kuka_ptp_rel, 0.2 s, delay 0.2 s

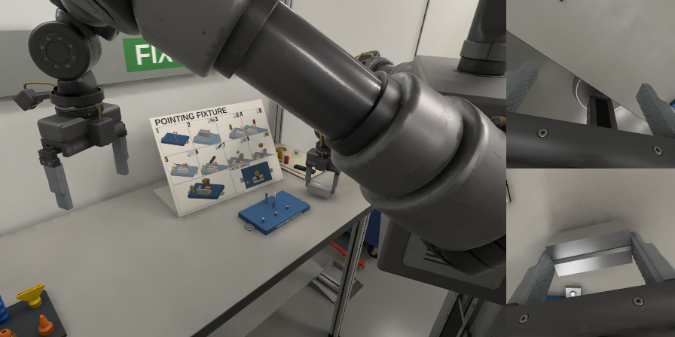R joints 88 68 -114 138 -72 -19 -105, 304 -387 34, -1 1 -100, -99 13 1, 80. L joints 127 21 -127 85 -72 36 148, 583 246 301, 0 0 -100, 0 -100 0, 110. Torso joints 785. Base. Camera 181 582 575, 32 -83 -46, -93 -38 4

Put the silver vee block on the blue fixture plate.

R: PTP_REL {A1 8.62, A2 -8.56, A3 -6.55, A4 1.57, A5 4.58, A6 3.09, A7 27.28}
R: GRIP(69.8)
L: PTP_REL {A1 -0.03, A2 -0.13, A3 0.09, A4 -0.01, A5 -0.06, A6 -0.02, A7 0.11}
